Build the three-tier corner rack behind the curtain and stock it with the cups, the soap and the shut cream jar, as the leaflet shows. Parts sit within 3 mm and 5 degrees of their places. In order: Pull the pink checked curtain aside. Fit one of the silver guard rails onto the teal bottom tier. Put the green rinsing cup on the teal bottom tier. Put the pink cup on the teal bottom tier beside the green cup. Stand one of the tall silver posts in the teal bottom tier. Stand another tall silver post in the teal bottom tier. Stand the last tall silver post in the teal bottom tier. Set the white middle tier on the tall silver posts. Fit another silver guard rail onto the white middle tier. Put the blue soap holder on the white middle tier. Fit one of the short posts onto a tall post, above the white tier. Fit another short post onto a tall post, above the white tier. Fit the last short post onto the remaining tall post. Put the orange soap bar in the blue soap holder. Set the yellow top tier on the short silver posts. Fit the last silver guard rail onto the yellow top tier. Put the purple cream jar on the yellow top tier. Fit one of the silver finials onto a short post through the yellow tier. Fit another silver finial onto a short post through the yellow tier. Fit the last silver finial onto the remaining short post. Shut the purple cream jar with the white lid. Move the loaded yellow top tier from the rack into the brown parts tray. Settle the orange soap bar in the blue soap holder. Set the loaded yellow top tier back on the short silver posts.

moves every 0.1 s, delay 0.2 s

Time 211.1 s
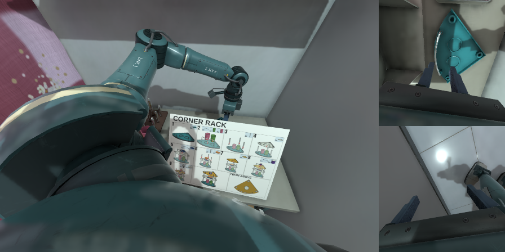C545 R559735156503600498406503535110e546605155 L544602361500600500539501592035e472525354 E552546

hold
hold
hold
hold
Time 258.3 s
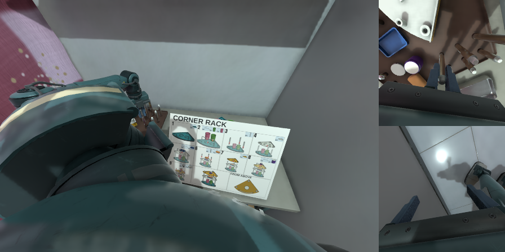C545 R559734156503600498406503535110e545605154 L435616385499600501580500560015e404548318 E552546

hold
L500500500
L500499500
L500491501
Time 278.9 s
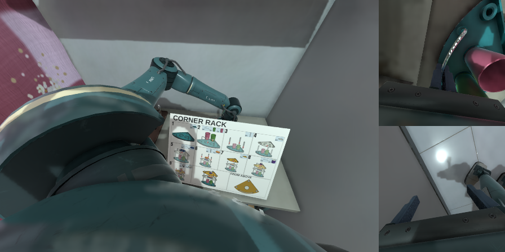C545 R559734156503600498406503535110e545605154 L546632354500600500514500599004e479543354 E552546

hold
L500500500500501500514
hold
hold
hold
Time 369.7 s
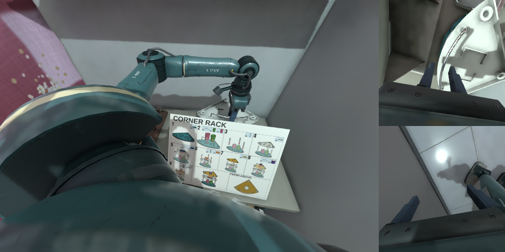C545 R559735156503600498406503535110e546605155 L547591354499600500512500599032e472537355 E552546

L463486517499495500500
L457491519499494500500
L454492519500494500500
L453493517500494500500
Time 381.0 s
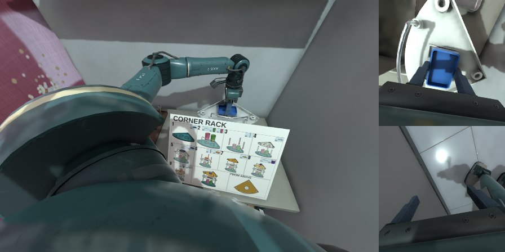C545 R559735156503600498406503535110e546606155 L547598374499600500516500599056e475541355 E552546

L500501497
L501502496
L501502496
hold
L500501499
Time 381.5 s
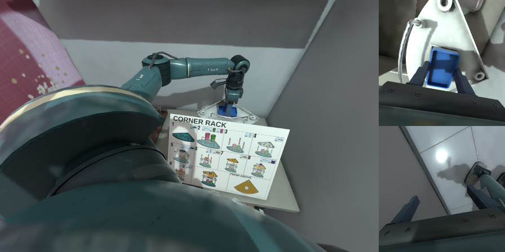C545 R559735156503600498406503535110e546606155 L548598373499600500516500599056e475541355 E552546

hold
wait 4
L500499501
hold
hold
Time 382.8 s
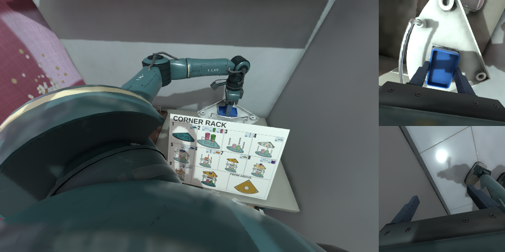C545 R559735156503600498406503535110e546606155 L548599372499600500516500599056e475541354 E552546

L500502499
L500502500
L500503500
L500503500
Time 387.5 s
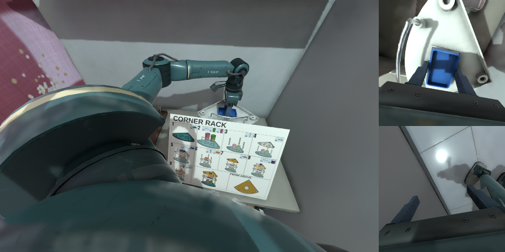C545 R559735156503600498406503535110e546606155 L548601373499600500515500599063e475542354 E552546

hold
hold
L499489499
L498477499
L492468500500502500500
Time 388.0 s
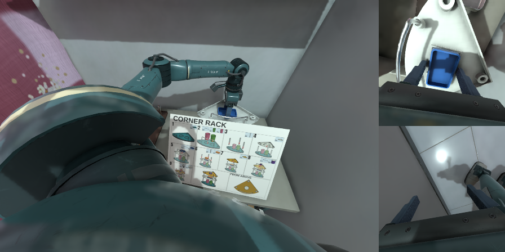C545 R559735156503600498406503535110e546606155 L547601373499600500515500599070e475542354 E552546

L484467500500504500466
L469477502500508500500
L456489503500511500500
L449497505499512500500
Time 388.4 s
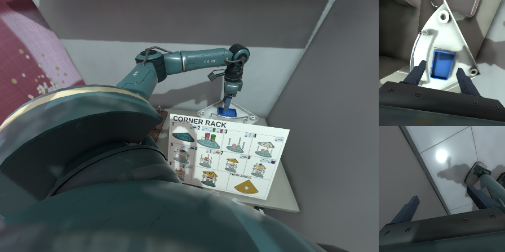C545 R559735156503600498406503535110e546605155 L543588373500600500519500598066e471538355 E552546

L448500505499513500500
L449501505499513500500
L449500505500513501500
L449499506500513501500
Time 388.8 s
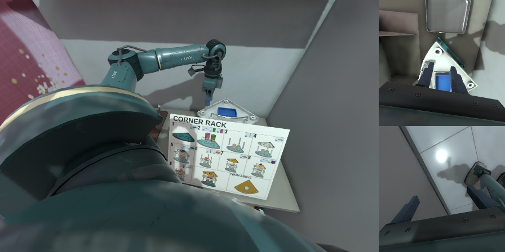C545 R559735156503600498406503535110e546606155 L521586375500600500537500593036e452537353 E552546

L449501506500513500500
L451509506500511500500
L453518505500510500500
L455523506499509501500
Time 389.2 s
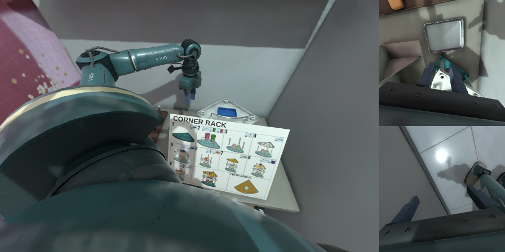C545 R559735156503600498406503535110e546605155 L499587377500600500554500584036e434536346 E552546

L456525506499509501500
L456526506500509500500
L455526506500509500500
L455526505500508500500e481498482
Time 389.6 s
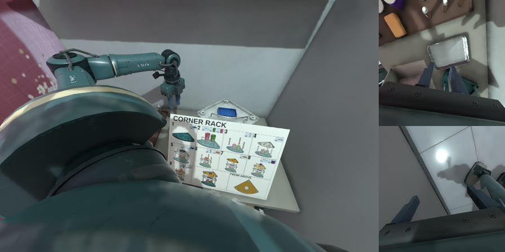C545 R559735156503600498406503535110e546606155 L480597380499600500565501576036e421535338 E552546

L455527504500508500500
L456528504501509500500
L457530504500509500500
L466534503500506500500
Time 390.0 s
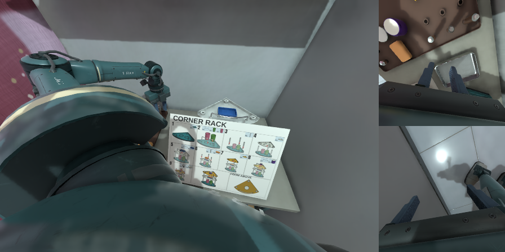C545 R559734156503600498406503535110e546605154 L461608382500600500574500567036e413533331 E552546

L477538502500504500500
L489535501
L498527500
L501515499
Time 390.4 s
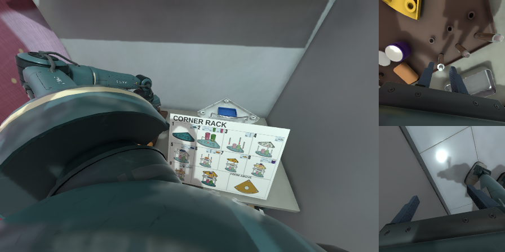C545 R559734156503600498406503535110e546605154 L448623383500600500580500560036e411532329 E552546

hold
hold
hold
L500503500
L500506500
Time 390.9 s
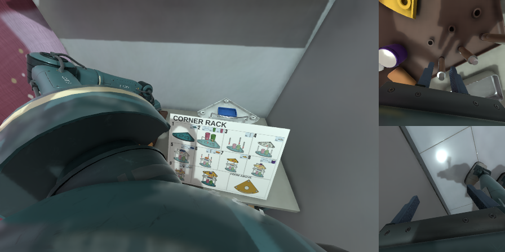C545 R559734156503600498406503535110e546605154 L448628383500600500580500560036e413533331 E552546

hold
hold
L500500500
hold
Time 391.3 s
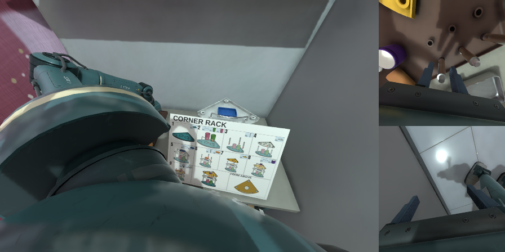C545 R559734156503600498406503535110e546605154 L448630383500600500580500560036e414533332 E552546

L500500500500500500464
hold
hold
hold
hold
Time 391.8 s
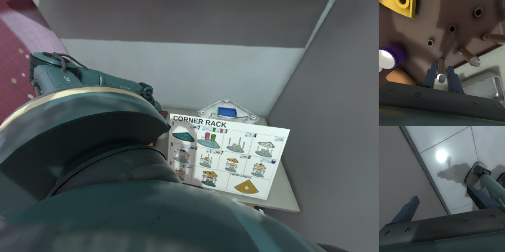C545 R559734156503600498406503535110e546605154 L448630383500600500580500560020e414533332 E552546

hold
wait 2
L500490500
L501479500
L505467500501501500500e490498489
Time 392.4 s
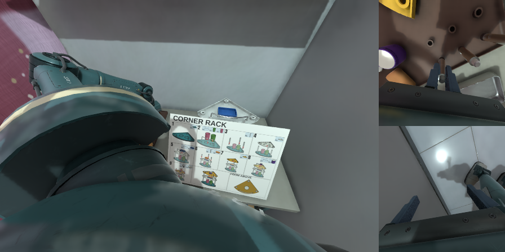C545 R559734156503600498406503535110e546605154 L448629383500600500580500560014e414533332 E552546

Re502500502 L509459500501503501500e490499489
L513456500500504501500e493499492
L517458500499504500500e498500497
L522461501499504500500
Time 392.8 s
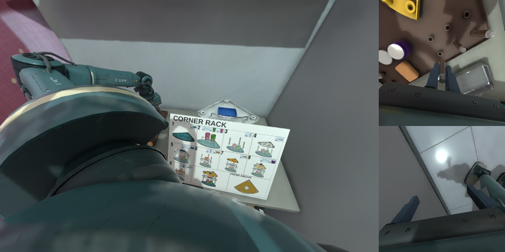C545 R559735156503600498406503535110e546606155 L451615383499600501581500558014e410532328 E552546

L526463501500505500500
L532469503500506500500
L537476506500507500500
L541481506500508500500
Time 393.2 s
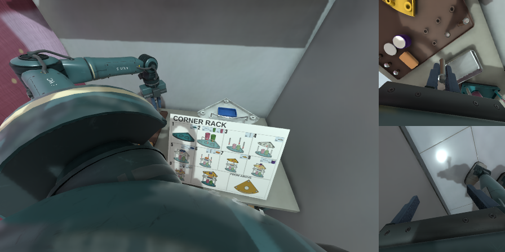C545 R559735156503600498406503535110e546605155 L461598383499600501585500553014e410532328 E552546

L543482505500509500500
L543483505500509500500
L544483506500508500500
L544483506500508500500
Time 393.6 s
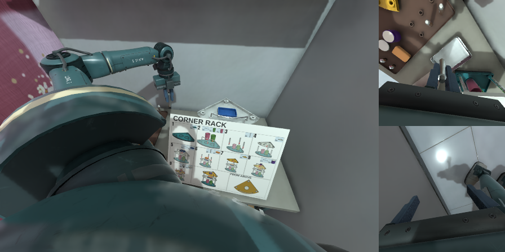C545 R559735156503600498406503535110e546605155 L478590385499600501591500542014e419534337 E552546

L544483506500508500500
L543482506500509500500
L542483505500509500500e536497516
L542485505500508500500
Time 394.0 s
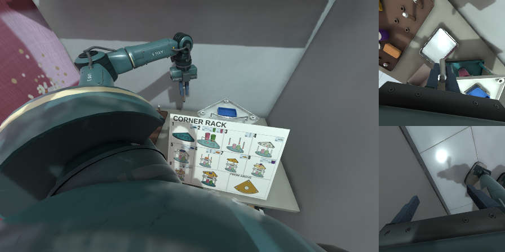C545 R559735156503600498406503535110e546605155 L496582388499600501595501531014e433536346 E552546

L542488506500508500500
L544494508500508500500
L546499509501508499500
L547502509501508499500
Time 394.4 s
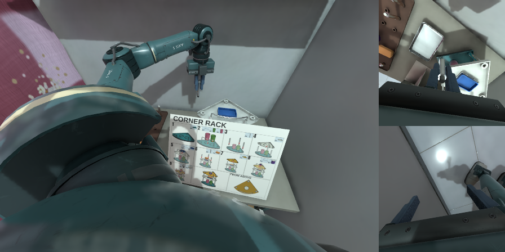C545 R559735156503600498406503534110e546606155 L514577390499600500598501519014e449535352 E552546

L547502508501508500500
L547503508501508500500
L546504508500508500500
L542506507500507500500
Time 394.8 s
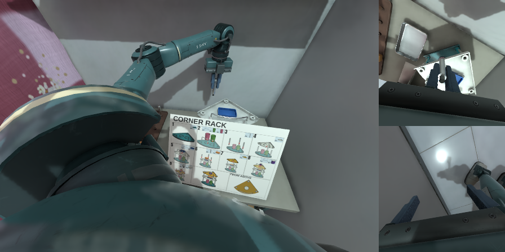C545 R559735156503600498406503535110e546606155 L534577394499600501600501507014e469535355 E552546

L536508506501506500500
L522514504
L509517502501502499500
L501513501
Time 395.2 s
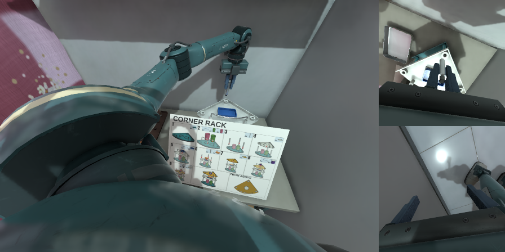C545 R559735156503600498406503535110e546606155 L551580396499600500600501497014e491534352 E552546

hold
L500500500
hold
hold
L499505500
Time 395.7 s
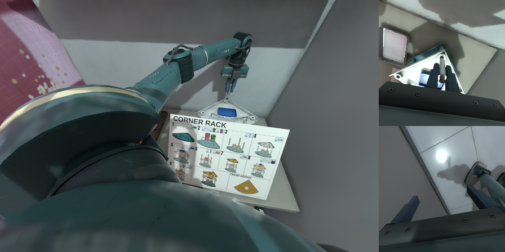C545 R559735156503600498406503535110e546606155 L552585397500600501600500496014e493536351 E552546

L499510500
hold
hold
L500500500
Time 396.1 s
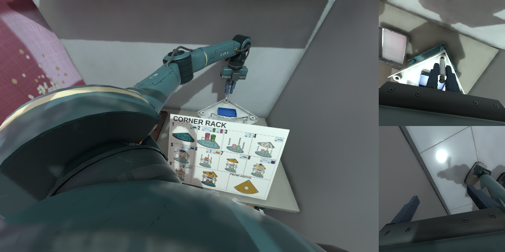C545 R559735156503600498406503535110e546606155 L552587397500600501600500496014e493537351 E552546

hold
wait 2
L500501500
hold
L500502500
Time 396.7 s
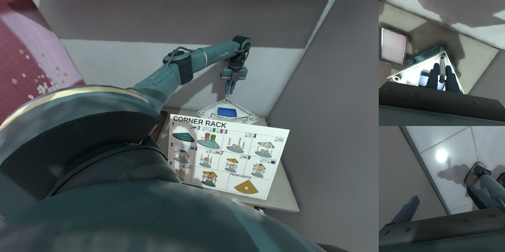C545 R559735156503600498406503535110e546606155 L552587397500600501600500496014e493537351 E552546

L501502500
L501503500
L500504500
hold
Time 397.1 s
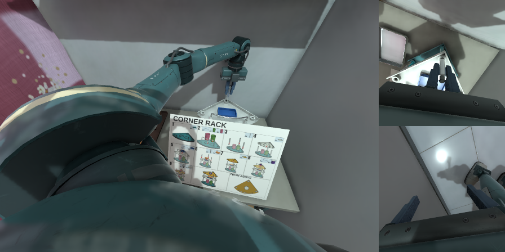C545 R559735156503600498406503535110e546606155 L552588397500600501600500496014e493538351 E552546

L499503500
L500503500
L500503500
L500502500
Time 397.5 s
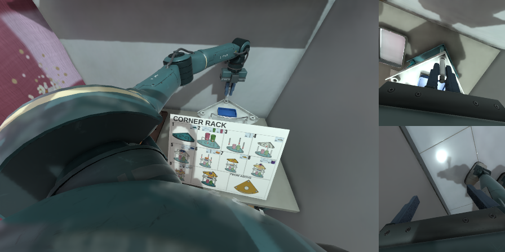C545 R559735156503600498406503535110e546606155 L552590397500600501600500496014e493538351 E552546

L500502500
L500503500
L500503500
L500503500
